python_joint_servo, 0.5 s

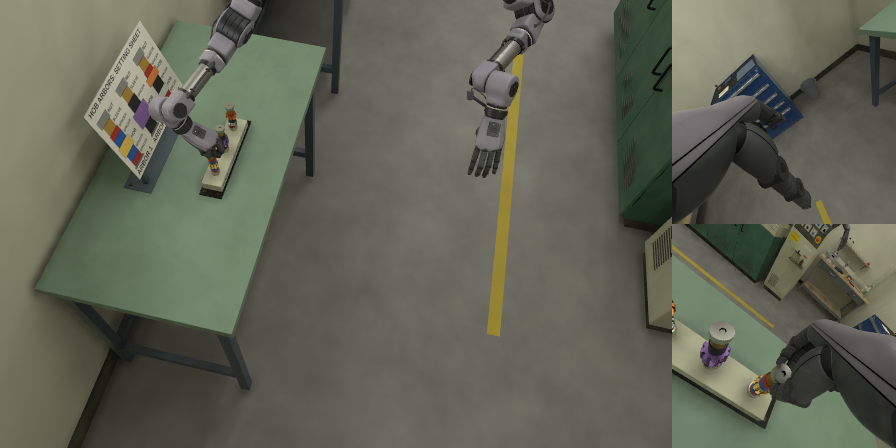R joints 37 22 41 52 -94 -112, 498 -392 163, 0 -1 -100, -6 100 -1, 25, tips 15 26 124, 22 66 125, 5 66 125, -11 40 66, -27 38 59. L joints -24 56 122 30 -54 33, 408 432 305, 0 0 -100, -100 0 0, 96, tips 15 12 123, 26 -105 124, 5 -106 125, -16 -106 122, -40 -102 103. Torso joints 738. Base. Camera 1511 223 1677, -49 -9 -87, -23 97 3
right.servo_j([0.638, 0.384, 0.722, 0.907, -1.639, -1.951])
right.gripper.move(0.025)
right.move_thumb(0.015, 0.026, 0.124)
right.move_index(0.022, 0.066, 0.125)
right.move_middle(0.005, 0.066, 0.125)
right.move_ring(-0.011, 0.040, 0.066)
right.move_little(-0.027, 0.038, 0.059)
left.servo_j([-0.411, 0.969, 2.124, 0.527, -0.934, 0.570])
left.gripper.move(0.096)
left.move_thumb(0.015, 0.012, 0.123)
left.move_index(0.026, -0.105, 0.124)
left.move_middle(0.005, -0.106, 0.125)
left.move_ring(-0.016, -0.106, 0.122)
left.move_little(-0.040, -0.102, 0.103)
torso.move(0.738)
base.move(0.000, 0.000, 0.000)

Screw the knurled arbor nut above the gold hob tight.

right.servo_j([0.238, 0.464, 1.301, 1.002, -1.222, -1.072])
right.gripper.move(0.008)
right.move_thumb(0.016, 0.042, 0.120)
right.move_index(0.021, 0.058, 0.123)
right.move_middle(0.005, 0.060, 0.122)
right.move_ring(-0.011, 0.040, 0.061)
right.move_little(-0.027, 0.038, 0.055)
left.servo_j([-0.410, 0.970, 2.124, 0.528, -0.934, 0.570])
